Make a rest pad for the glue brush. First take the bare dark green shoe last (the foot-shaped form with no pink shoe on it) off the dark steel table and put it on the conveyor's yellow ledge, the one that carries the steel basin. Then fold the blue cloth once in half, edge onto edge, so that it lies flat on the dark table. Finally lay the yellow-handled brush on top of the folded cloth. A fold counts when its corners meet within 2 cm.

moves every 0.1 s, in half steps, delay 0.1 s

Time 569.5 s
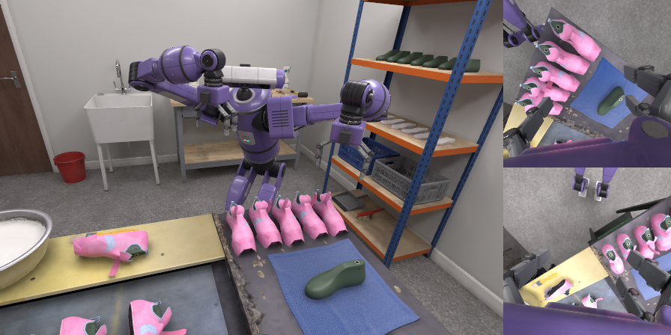C527 R470584491500600500589500455128e396544525 L578597444500600500589500455128e624561510

hold
R500494500e498510493 L500494500
R499482502e504514482 L500482500e503508492
R501468503e507508479 L500468500e502506486
R502454501497500501500e511496480 L500454500497500501500e501492485
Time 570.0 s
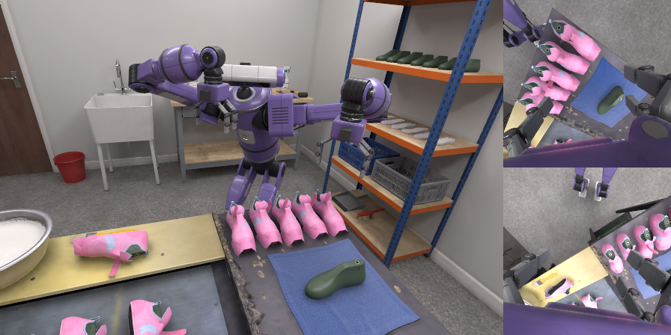C527 R470581492500600500589500455128e396546524 L578594444500600500589500455128e624561509

R502444501e513486485 L501444503e498480487
R500450500e511480491 L499450502e497474491
R499460502e510478495 L500458500e498470493
R500458500e509474499 L500458500e499464496
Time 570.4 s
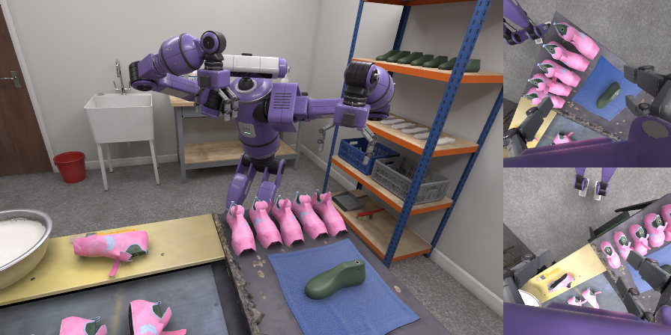C527 R470570492500600499589499455128e398543521 L578583445499600499589500455128e624558507

R500456500e509468503 L500456500e500458500
R500462500e507470504 L500462500e501458503
R499462502e509472505 L499460502e499458502
R500464500e509476505 L500464500e499462502
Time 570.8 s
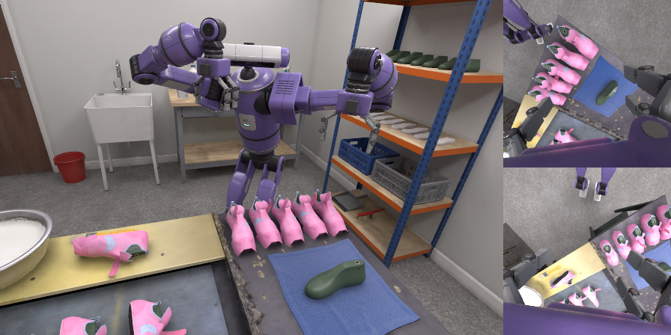C527 R470560492500600499589500455128e400537521 L578574445499600499589500455128e624550506

R501474498e509484505 L501472498e500468500
R499486496502500501500e505484510 L499484497501500498500e503460505
R499498496503500499500e502494507 L497498497503500499500e501476503
hold
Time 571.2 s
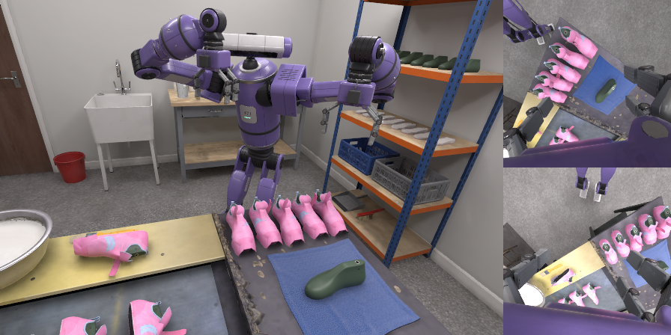C527 R470555491500600499589500455128e402532523 L578568444500600499589500455128e624541507

R498504499
hold
hold
hold
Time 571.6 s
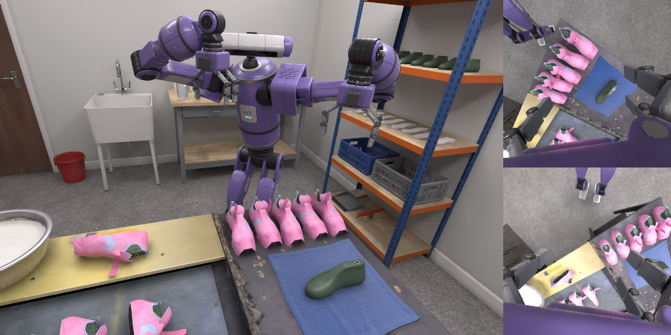C527 R470556491500600500589500455128e402533523 L578569444500600500589500455128e624540506

L501500498
L503500497
L504502493499502502500
L505502491e499508496
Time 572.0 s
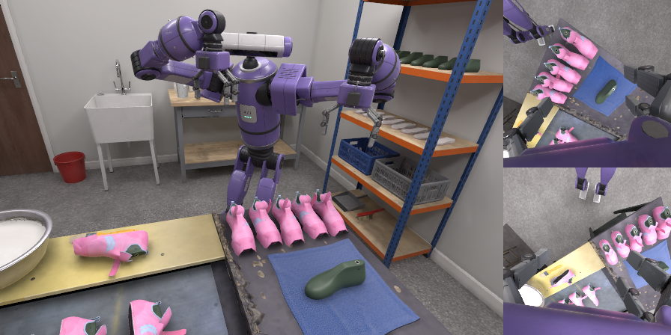C527 R470556491500600500589500455128e402533523 L578570444500600500589500455128e624540507

L506502489499504502500e498510493
L507504485499504504500e498510493
L508508482501504504500e498512493
L509508478501504504500e497514491
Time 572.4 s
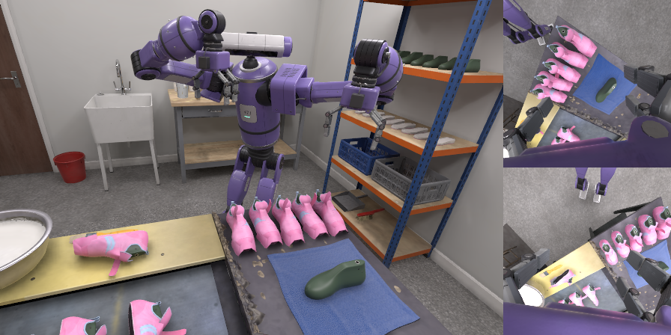C527 R470556491500600500589500455128e402533523 L579571441497600500588502453128e624542506

L510508476499506504500e496516488
L511510474499508504500e496516488
L511514472501508504500e494520485
L508512469500508506500e491516482
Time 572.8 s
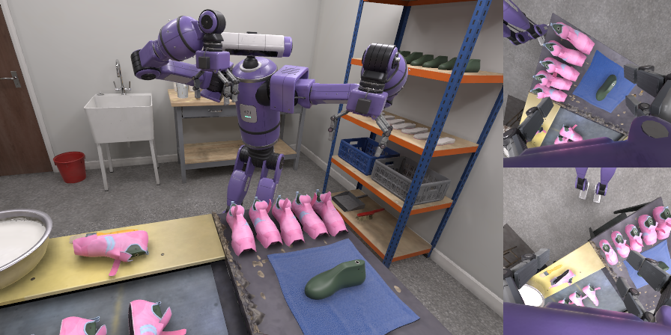C527 R470556491500600500589500455128e402533523 L582573435494600501585506448128e623545503

L506516468500510506500e489514482
L505516466499512504500e488518479
L504514463499512504500e485520474
L502512463499512504500e485514476
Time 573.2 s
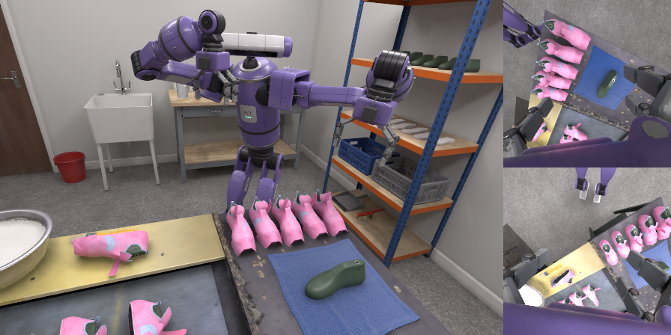C527 R470556491500600500589500455128e402533523 L583576428490599502580509441128e620549498

Re499508497 L499520464499514504500e482514473
Re501502498 L496518461499514504500e478512472
L494510460499516502500
L494510462498516499500
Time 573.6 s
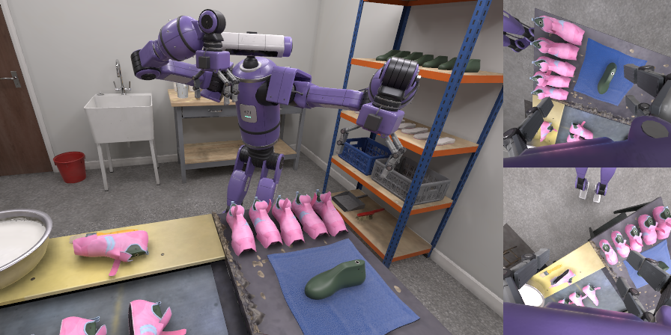C527 R470556491500600500589500455128e402533523 L583580420487599504573512433128e616551492

L492510461498516499500e473502472
L490506461498518499500e473492474
L489502463496518499500e471492472
L488498465496516499500e471488472
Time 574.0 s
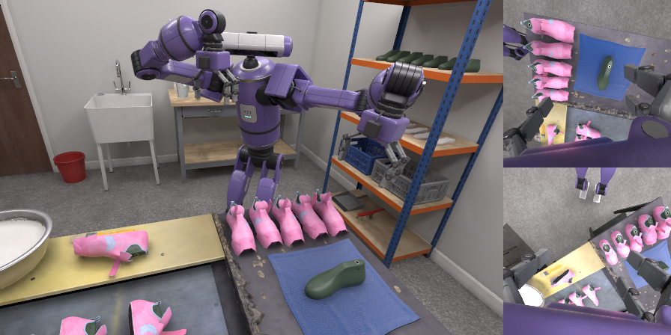C527 R470556491500600500589500455128e402533523 L581581411488599505563511423128e609551485

L490494465497516497500e470486475
L492492468497516497500e470484475
L492484468497516497500e470476477
L492488472497516495500e471476480
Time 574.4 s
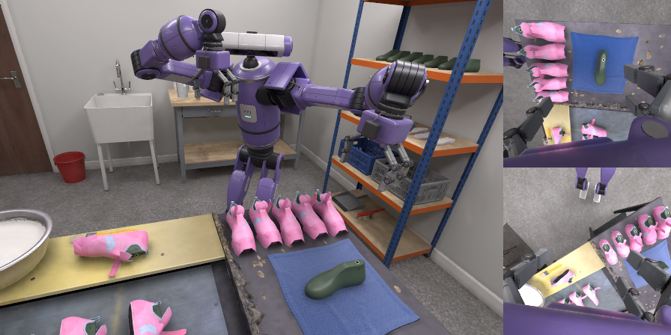C527 R470556491500600500589500455128e402532523 L579580404490599505553509416128e602548479

L494482473497514495500e471474484
L495478475497512497500e473472485
L499478479497512497500e475478487
L501476479496512494500e477476488
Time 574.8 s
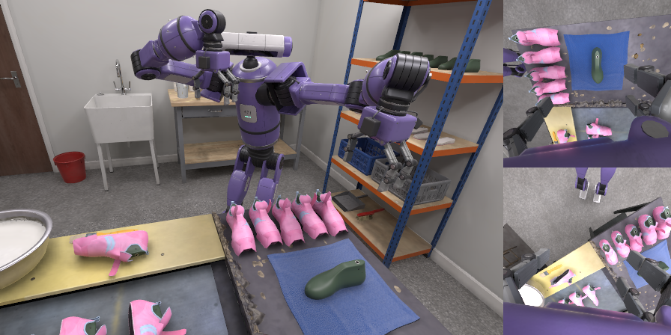C527 R470556491500600500589500455128e402532523 L578576398493600505544507411128e595543474

L502474482496510494500e478476491
L502474486496508494500e482478492
L504472487495506496500e487472496
L506480489497506497500e485480495
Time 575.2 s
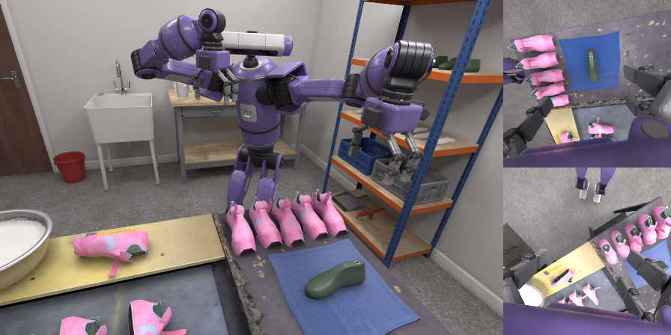C527 R470556491500600500589500455128e402532523 L578570395497600502537503407128e590538472

L507478492497506497500e489484496
L504478493497504497500e494476500
L503490497499504496500
L503486497
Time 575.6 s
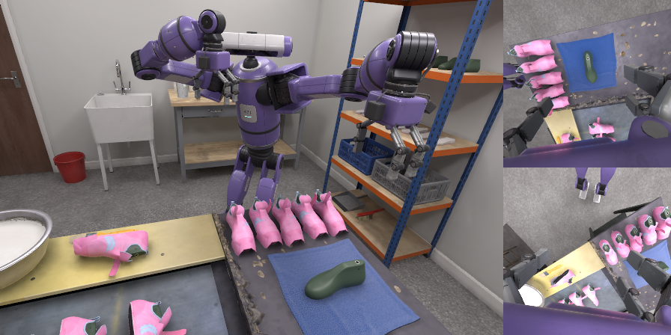C527 R470557491500600500589500455128e402533523 L579566393499600501534501406128e587533472

L503488497
hold
hold
hold
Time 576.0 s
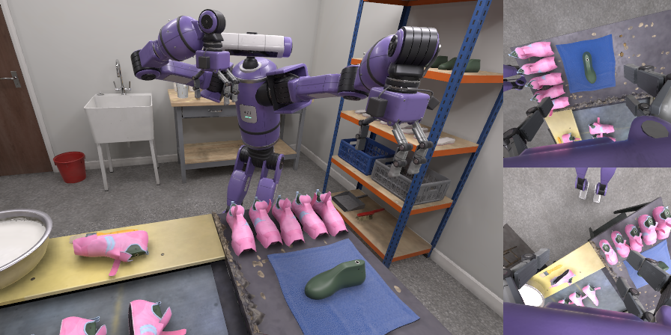C527 R470556491500600500589500455128e402533523 L580564393500600500533500406128e586532471

hold
R498504499 L498504499
R499514497e497512495 L498516499e503520497
R499526497502500501500e497526491 L499528497e503538491
R499536497e494536485 L501540498503500499500e504550489
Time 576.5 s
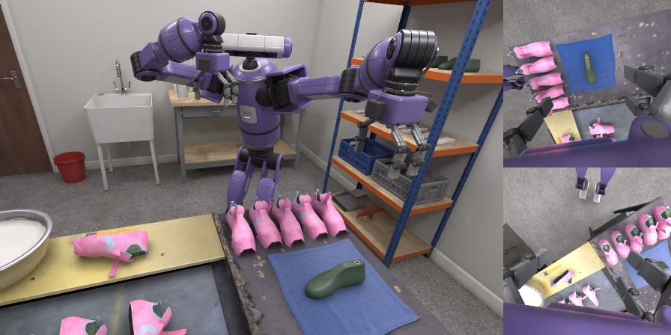C527 R470559491500600500589500455128e401534523 L580567392500600501533500406128e586534471

R499538496501500498500e492538485 L501542498e508556490
R500550500e491552482 L500552500e508566490
R501548503e494548485 L500548500e512558496
R501546503e496544488 L501544503e511548499
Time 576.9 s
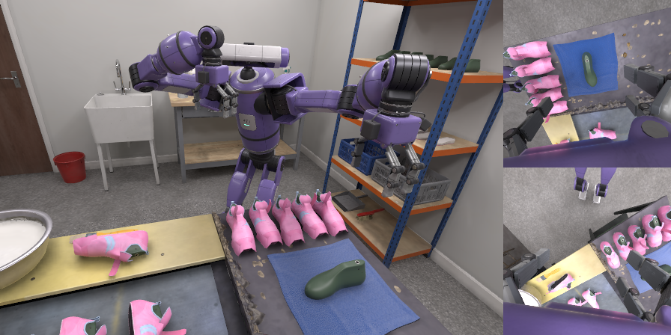C527 R470568490501600501589500455128e400543519 L579577392501600501533501406128e588546469

R500542500e496542488 L501542503e509542499
R500540500e497542489 L500540500e505542497
R500536500e499538489 L498536499e503540499
R500540500e499540491 L500540500e506542500
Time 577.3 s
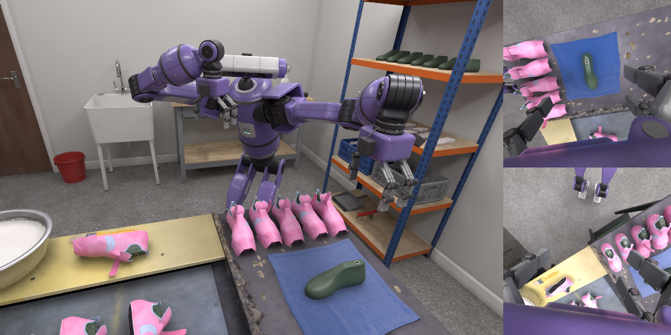C527 R470578491501600501589500455128e399553517 L580587392501600501533501406128e590557468

R499538502e499538491 L501538503e506540500
R500534500e498534493 L502534501e504534501
R500536500e498536493 L500536500e503536499
R500538500499500502500e499540491 L498538499e503540499
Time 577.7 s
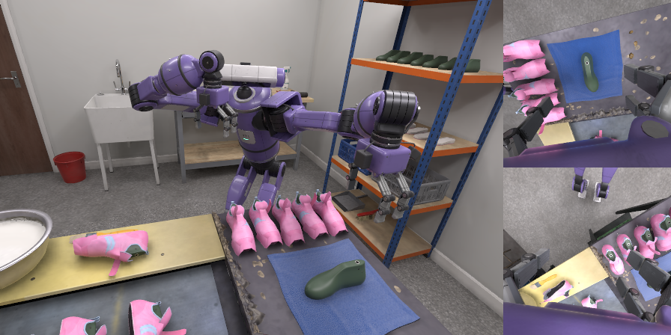C527 R470586491501600501589500455128e398562515 L580595392501600501533501406128e591565468

R500536500e501536492 L500536500e504536501
R502538501e498538493 L502536501e504540501
R502540501e497542495 L500538500e504542499
R500532500e497534495 L498534499e504536501
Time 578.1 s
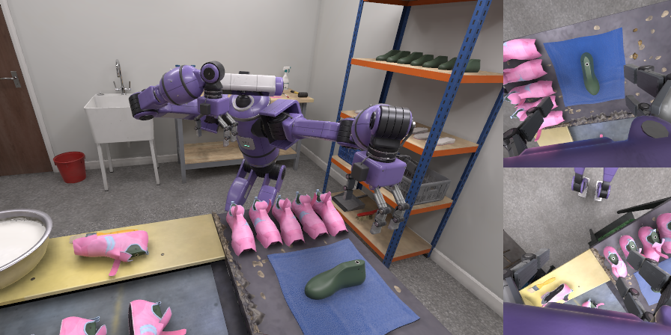C527 R470595491500600501589500455128e398570513 L580603392500600501533501406128e592573468

R500532500e497534495 L500534500500500500500e506534502
R500532500e497534495 L500532500e504534501
R500536500e497536495 L502534501e504538501
R500538500e498540493 L500538500e504542501
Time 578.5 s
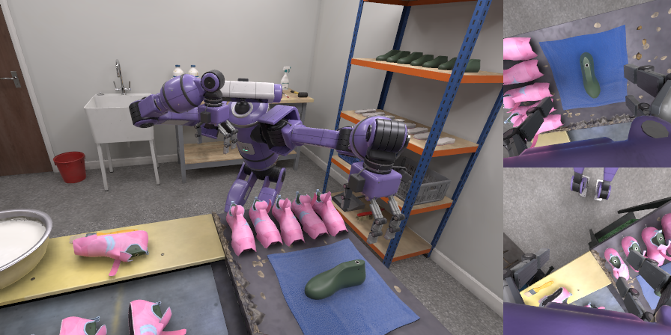C527 R470602491500600501589500455128e398578512 L580610392500600501533501406128e593581468

R500542500e499542491 L500542500500500500500e506542502
R500538500e499540491 L500538500e504540499
R499530502e499534491 L500528500e501538498
R501520503498500499500e500524494 L500518500e499530497
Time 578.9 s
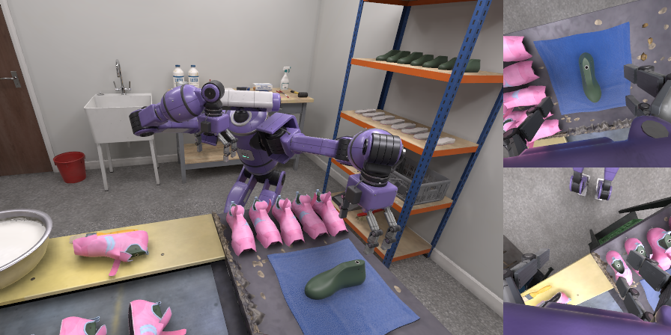C527 R470610491500600501589500455128e397586510 L580619392500600501533500406128e594590468

Re501512496 L499508502499500502500e502516501
hold
hold
hold
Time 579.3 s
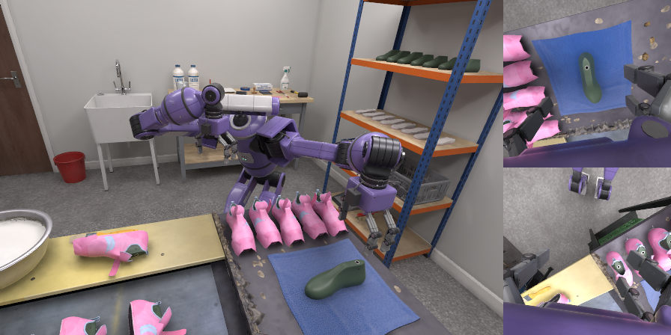C527 R470612491500600500589500455128e397590509 L580620393500600500533500406128e594594468

L501504498
L501504498500500500464
R487502506e485494514 L498514499
R470502515e465480537 L496534499
